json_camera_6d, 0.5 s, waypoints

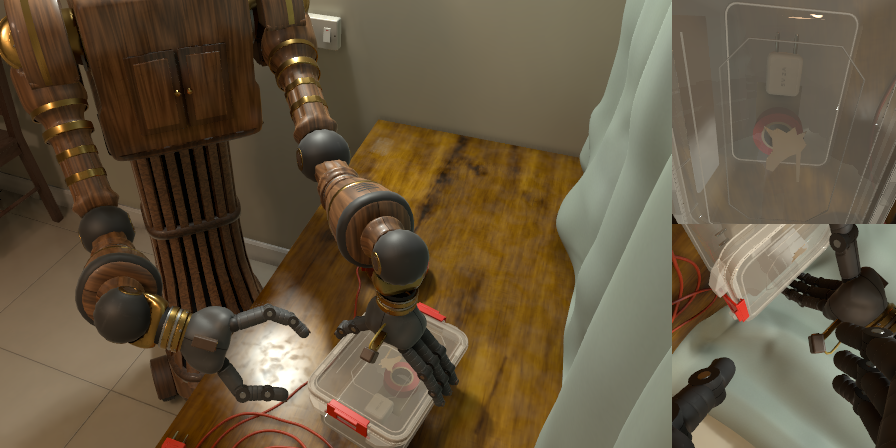R -69 193 804, 95 30 13, 29 -95 10, 76, tips 0 -47 145, 23 46 146, 0 46 147, -23 46 147. L 89 226 917, 1 77 63, -83 -35 44, 126, tips 0 97 130, 23 -97 132, 0 -97 132, -23 -97 132. Camera 852, 0 -77 -63
{"right": {"position": [-0.069, 0.193, 0.804], "rotation": [-0.151, 0.061, 0.987, 0.287, -0.953, 0.102], "gripper": 0.076, "thumb": [0.000, -0.047, 0.145], "index": [0.023, 0.046, 0.146], "middle": [0.000, 0.046, 0.147], "ring": [-0.023, 0.046, 0.147]}, "left": {"position": [0.089, 0.226, 0.917], "rotation": [-0.565, 0.526, -0.636, -0.825, -0.354, 0.440], "gripper": 0.126, "thumb": [0.000, 0.097, 0.130], "index": [0.023, -0.097, 0.132], "middle": [0.000, -0.097, 0.132], "ring": [-0.023, -0.097, 0.132]}}

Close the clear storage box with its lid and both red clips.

{"right": {"position": [-0.069, 0.193, 0.804], "rotation": [-0.151, 0.061, 0.987, 0.286, -0.953, 0.102], "gripper": 0.076, "thumb": [0.000, -0.047, 0.145], "index": [0.023, 0.047, 0.146], "middle": [0.000, 0.046, 0.147], "ring": [-0.023, 0.046, 0.147]}, "left": {"position": [0.096, 0.222, 0.921], "rotation": [-0.565, 0.526, -0.635, -0.825, -0.354, 0.441], "gripper": 0.126, "thumb": [0.000, 0.086, 0.137], "index": [0.023, -0.089, 0.137], "middle": [0.000, -0.090, 0.136], "ring": [-0.023, -0.092, 0.135]}}
